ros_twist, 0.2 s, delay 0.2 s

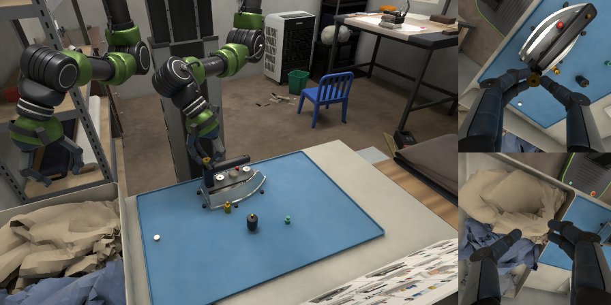R 382 -424 1023, 0 0 -100, -44 90 0, 41, tips 0 -30 145, 12 29 147, -12 29 146. L 382 -78 957, -5 2 -100, 76 64 -2, 13, tips 0 16 145, 12 -14 145, -12 -15 146. Base. Camera 975 -220 1419, -76 26 -59, 36 93 -4

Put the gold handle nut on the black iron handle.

right_twist: {linear: {x: 0.000, y: 0.000, z: 0.000}, angular: {x: 0.00, y: 0.00, z: 0.00}}
right_gripper: {position: 0.041}
right_thumb: {thumb_x: 0.000, thumb_y: 0.000, thumb_z: 0.000}
right_index: {index_x: 0.000, index_y: 0.000, index_z: 0.000}
right_middle: {middle_x: 0.000, middle_y: 0.000, middle_z: 0.000}
left_twist: {linear: {x: -0.004, y: 0.002, z: -0.003}, angular: {x: 0.00, y: 0.00, z: 0.00}}
left_gripper: {position: 0.000}
left_thumb: {thumb_x: 0.000, thumb_y: 0.000, thumb_z: 0.000}
left_index: {index_x: 0.000, index_y: 0.000, index_z: 0.000}
left_middle: {middle_x: 0.000, middle_y: 0.000, middle_z: 0.000}
cmd_vel: {linear: {x: 0.000, y: 0.000}, angular: {z: 0.00}}
